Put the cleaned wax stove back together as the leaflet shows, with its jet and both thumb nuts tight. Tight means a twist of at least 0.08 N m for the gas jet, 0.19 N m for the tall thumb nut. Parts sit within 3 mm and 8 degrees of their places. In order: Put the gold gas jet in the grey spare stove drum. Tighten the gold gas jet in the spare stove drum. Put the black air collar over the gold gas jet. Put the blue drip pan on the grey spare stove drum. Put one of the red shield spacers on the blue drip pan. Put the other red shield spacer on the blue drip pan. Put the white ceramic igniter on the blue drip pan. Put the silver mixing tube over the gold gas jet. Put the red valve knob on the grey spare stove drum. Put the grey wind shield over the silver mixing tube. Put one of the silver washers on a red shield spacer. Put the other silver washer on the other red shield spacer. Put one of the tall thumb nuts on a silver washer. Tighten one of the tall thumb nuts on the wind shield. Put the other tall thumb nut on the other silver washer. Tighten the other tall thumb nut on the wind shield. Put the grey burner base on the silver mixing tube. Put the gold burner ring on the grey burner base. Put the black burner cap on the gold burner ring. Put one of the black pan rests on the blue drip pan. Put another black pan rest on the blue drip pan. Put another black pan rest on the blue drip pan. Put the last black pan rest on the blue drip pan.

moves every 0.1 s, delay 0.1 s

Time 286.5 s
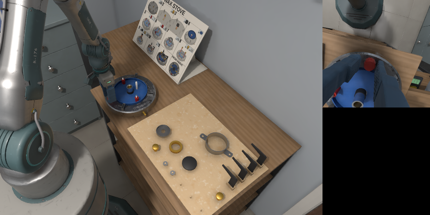C552 R440704426500600500446500584033e429553387

R511479489500503500500
R518482483499505500500
R527486477499507500500
R533490474500510500500
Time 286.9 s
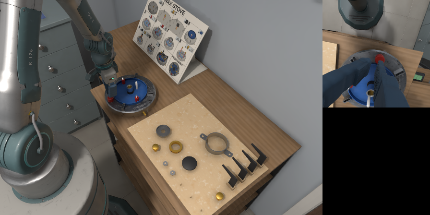C552 R447696420499600500452500588013e432547379

R536494473499512500500
R537497474499513499500
R536500476498515500500
R535502477498516500500
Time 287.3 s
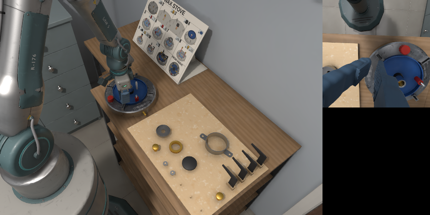C552 R463695410499600499471500596013e441546373

R535502478498516500500
R536502478498516500500
R537502479499517500500
R537502480499516499500
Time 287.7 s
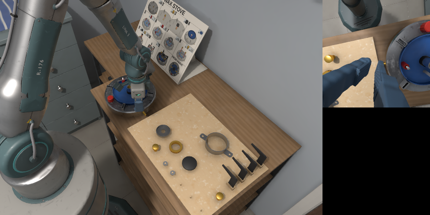C552 R479696401497600498495502600013e451548368

R536501481499516499500
R535502480499516499500
R535502481499515499500
R535502481499515499500
